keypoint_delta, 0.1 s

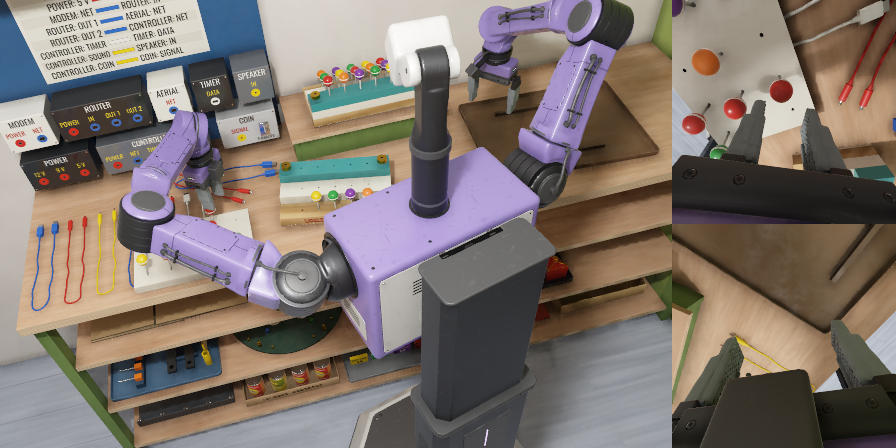R 298 987 1313, 0 100 0, 80 0 -60, 94. L -395 1046 1094, 1 100 1, 34 -1 94, 38. Base. Camera 1159, -7 73 68, 100 9 0

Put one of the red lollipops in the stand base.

R501500500496501504503501498 L485500500496501498496500498 B500500500
